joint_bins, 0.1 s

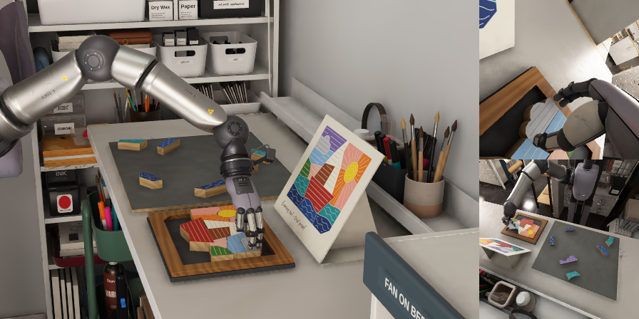R joints 131 15 -18 73 -36 -48 88, 537 -440 50, -1 7 -100, 2 -100 -7, 54, tips 12 6 104, 20 72 105, 5 73 105, -8 34 55. Torso joints 770. Base. Camera 139 -1770 675, 26 91 -32, 96 -27 0

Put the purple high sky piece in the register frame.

134 124 130 135 126 132 125 123 128 128 128 128 128 128 128 128 128 128 128 128 128 128 128 128
